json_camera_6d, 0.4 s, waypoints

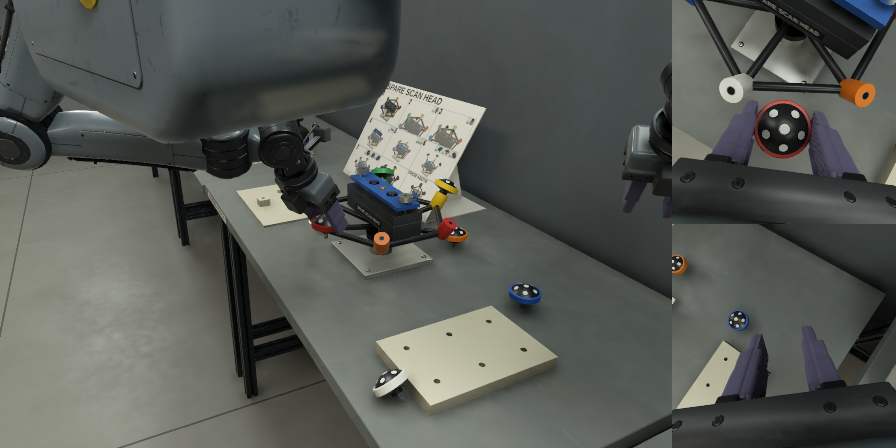R 414 -29 678, 22 51 83, 93 16 -34, 36. L -15 -7 930, 35 58 73, 74 31 -60, 52. Base. Camera 531, 0 -90 -43
{"right": {"position": [0.414, -0.029, 0.678], "rotation": [0.305, -0.845, 0.440, 0.927, 0.156, -0.342], "gripper": 0.036}, "left": {"position": [-0.015, -0.007, 0.930], "rotation": [0.579, -0.749, 0.321, 0.737, 0.313, -0.599], "gripper": 0.052}, "base": [0.000, 0.000, 0.000]}

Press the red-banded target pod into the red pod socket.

{"right": {"position": [0.414, -0.029, 0.678], "rotation": [0.305, -0.844, 0.441, 0.927, 0.156, -0.342], "gripper": 0.036}, "left": {"position": [0.053, -0.063, 0.910], "rotation": [0.695, -0.670, 0.260, 0.658, 0.447, -0.607], "gripper": 0.043}, "base": [0.000, 0.000, 0.000]}
